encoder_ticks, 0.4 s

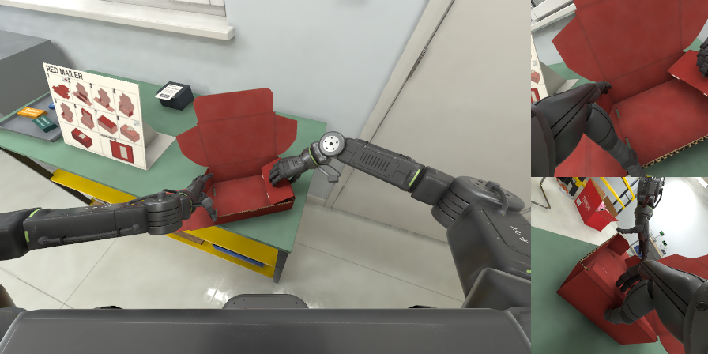R joints 58 39 -77 89 109 -52 -76, 484 -54 829, 10 23 -97, -24 95 20, 42, tips 12 11 105, 18 66 105, 3 65 106, -11 60 102, -23 61 92. L joints 56 64 -94 134 9 -62 115, 422 155 838, 14 -39 -91, -97 -26 -4, 81, tips 12 32 89, 22 -115 87, 4 -120 94, -15 -121 81, -31 -102 73. Torso joints 703. Base. Head 0 54. Camera 126 0 1363, 58 0 -81, 0 -100 0
2707,2496,1178,3065,3292,1454,1184,42,12,11,105,18,66,105,3,65,106,-11,60,102,-23,61,92,2689,2774,982,3576,2150,1347,3355,81,12,32,89,22,-115,87,4,-120,94,-15,-121,81,-31,-102,73,703,0,0,2048,2047,2666

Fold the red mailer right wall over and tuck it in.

2707,2496,1177,3064,3291,1454,1185,38,13,14,104,18,65,105,3,64,105,-10,60,102,-23,61,92,2681,2774,980,3576,2140,1348,3360,81,12,32,89,22,-115,87,4,-120,94,-14,-117,87,-31,-102,73,703,0,0,2048,2046,2666
